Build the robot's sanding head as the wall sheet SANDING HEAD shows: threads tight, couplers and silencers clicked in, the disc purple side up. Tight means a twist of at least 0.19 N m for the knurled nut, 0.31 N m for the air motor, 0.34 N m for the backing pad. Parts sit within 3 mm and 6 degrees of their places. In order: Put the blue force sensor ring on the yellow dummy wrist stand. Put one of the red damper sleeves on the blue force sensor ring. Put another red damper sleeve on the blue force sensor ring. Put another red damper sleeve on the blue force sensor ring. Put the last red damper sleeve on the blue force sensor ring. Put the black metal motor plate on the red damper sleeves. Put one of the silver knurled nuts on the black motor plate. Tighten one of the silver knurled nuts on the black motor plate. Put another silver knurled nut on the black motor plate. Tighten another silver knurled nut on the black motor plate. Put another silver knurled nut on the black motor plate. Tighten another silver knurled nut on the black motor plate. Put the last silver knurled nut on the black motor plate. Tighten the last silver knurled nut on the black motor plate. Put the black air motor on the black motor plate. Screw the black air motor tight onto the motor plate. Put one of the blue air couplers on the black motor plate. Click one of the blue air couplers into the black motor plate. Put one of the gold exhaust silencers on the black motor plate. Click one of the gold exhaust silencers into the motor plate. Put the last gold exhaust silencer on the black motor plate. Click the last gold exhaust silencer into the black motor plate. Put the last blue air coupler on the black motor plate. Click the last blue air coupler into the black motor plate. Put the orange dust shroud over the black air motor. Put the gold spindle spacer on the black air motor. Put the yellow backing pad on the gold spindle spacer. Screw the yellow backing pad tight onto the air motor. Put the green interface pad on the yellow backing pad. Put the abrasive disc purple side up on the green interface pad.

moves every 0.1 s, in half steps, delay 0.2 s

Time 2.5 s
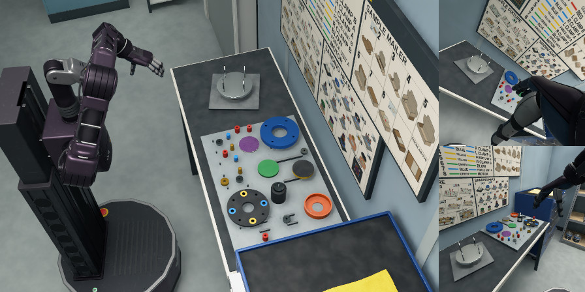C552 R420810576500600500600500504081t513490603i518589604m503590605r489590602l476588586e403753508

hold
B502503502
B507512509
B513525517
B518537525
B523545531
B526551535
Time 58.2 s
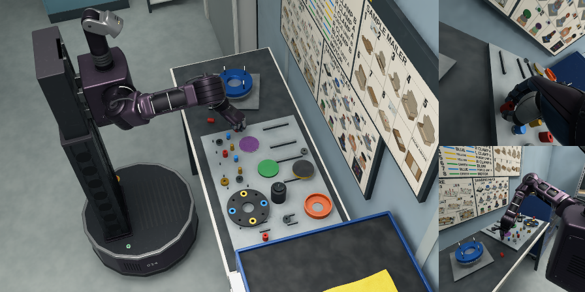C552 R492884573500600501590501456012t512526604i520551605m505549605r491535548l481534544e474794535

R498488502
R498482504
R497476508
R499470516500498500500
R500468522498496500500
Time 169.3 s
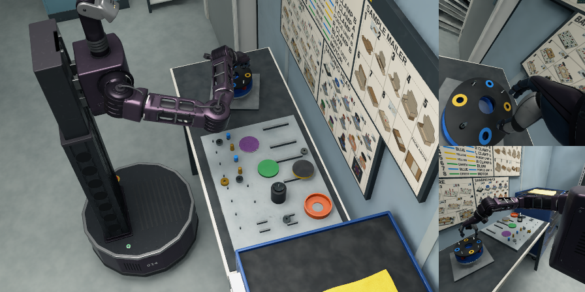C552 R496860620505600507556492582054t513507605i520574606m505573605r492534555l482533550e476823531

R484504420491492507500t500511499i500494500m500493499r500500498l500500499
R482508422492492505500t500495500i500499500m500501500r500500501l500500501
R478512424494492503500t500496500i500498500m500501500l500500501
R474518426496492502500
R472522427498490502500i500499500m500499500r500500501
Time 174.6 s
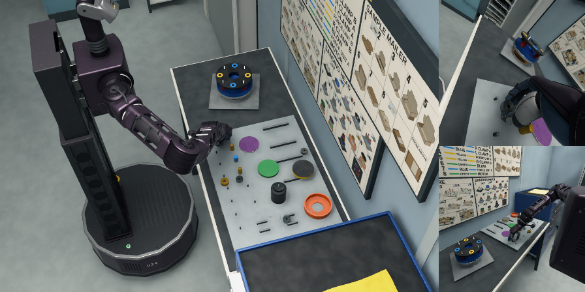C552 R477887560500600500533500594019t513523604i521555605m505554605r492534552l483533547e453807484

Rt501508498r500500498l500500498
hold
hold
R500500502
hold
Rr500501499l500501500
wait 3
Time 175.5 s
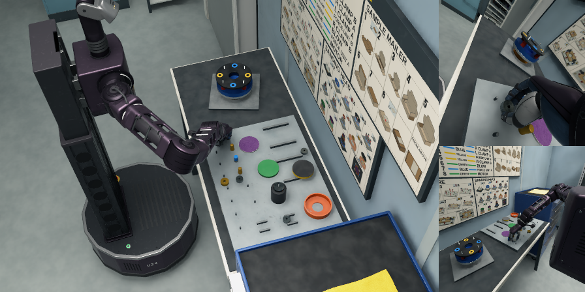C552 R477887560500600500533500594019t513523604i521554605m505553605r492534549l482534544e453807484

R498498502
R498496502
R500492502t502508498m500496498r500501499l500501499
R500490502
R498490502
R498490502
R500490502
hold
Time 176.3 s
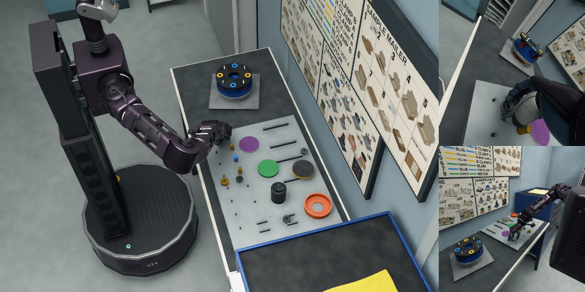C552 R477885560500600500533500594019t514522604i521554605m505553605r492535548l482535543e452806483

R498496502
R498496502
R498496502
hold
hold
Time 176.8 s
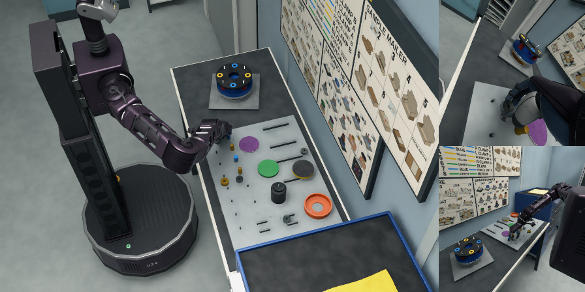C552 R477883560500600500533500594019t514522604i521554605m505553605r492535548l482535543e452806483

R498494502
R498486504
R500474506
R499466510
R501460518t500508498m500497499
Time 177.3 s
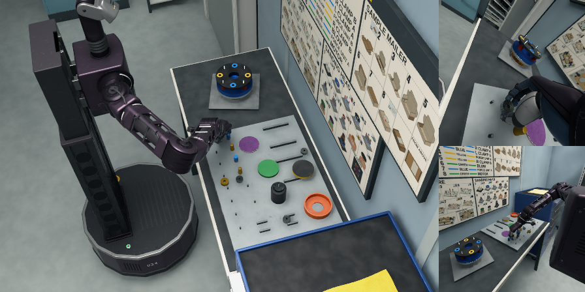C552 R477881560500600500533500594019t514522604i521554605m505553605r492535548l482535543e452805483

R500460528500498500500
R501466540e524478524
R502472548500498500500
R502476552500498500500
R502476554500498500500
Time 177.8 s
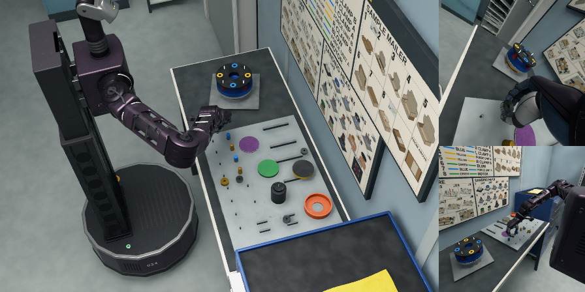C552 R477872568500600500532500595019t513522604i521554605m505553605r492535548l482535543e456800487

R502476554500498500500
R502476554500498500500
R502478554500498500500
R502478554
R502476552500498498500
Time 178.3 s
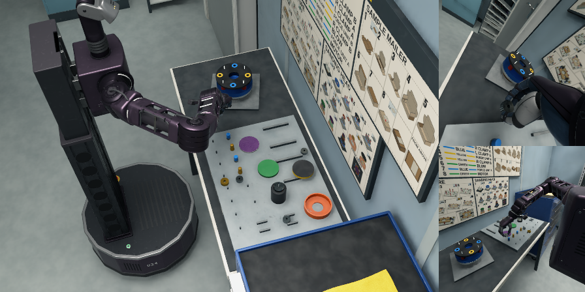C552 R478866581499600500530501595019t513522604i521554605m505553605r492535548l482535543e464797497

R502476552500496498500
R502478552
R504480554502498500500
R506486555502492502500
R505492557502486502500e519484556
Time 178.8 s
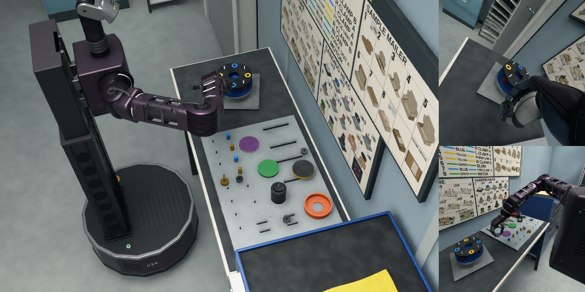C552 R479861594500600500528500596019t513522604i521554605m505553605r492535548l482535543e471794509

R507498559502484500500
R507500559502484500500
R507500557502484502500
R508500555502484502500
R504502548502488502500
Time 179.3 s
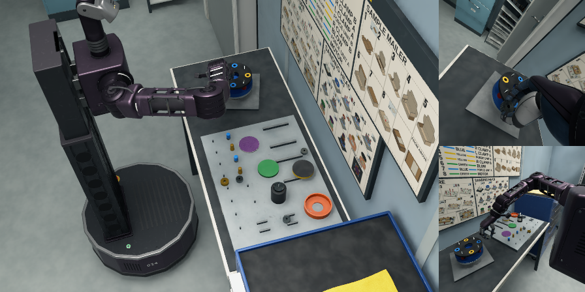C552 R481860609498600501515500599019t513522604i521554605m505553605r492535548l482535543e475792523

R501504542500492500500
R497506534500496500500
R498504528
R498502520
R497502512
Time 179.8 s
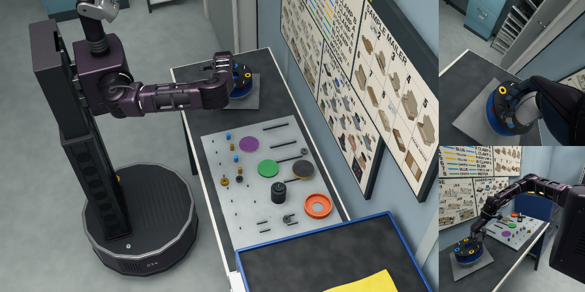C552 R482861619497600501509499600019t513522604i521554605m505553605r492535548l482535543e477795533

R498502506
hold
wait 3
R498500504
R496500506
R496502506500500498500
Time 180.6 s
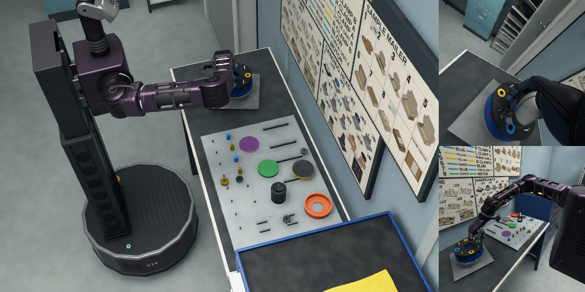C552 R482862620497600501509499600019t513522604i521554605m505553605r492535548l482535543e478795534

R496502506
R496504504
hold
R498504502
hold
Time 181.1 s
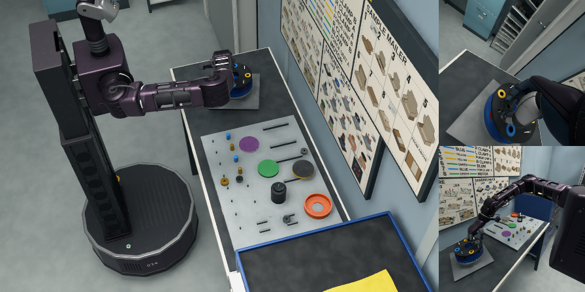C552 R482863621497600501509499600019t513522604i521554605m505553605r492535548l482535543e478795535

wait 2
R498500502
hold
R498502502e500494504
R500502500
R500504502
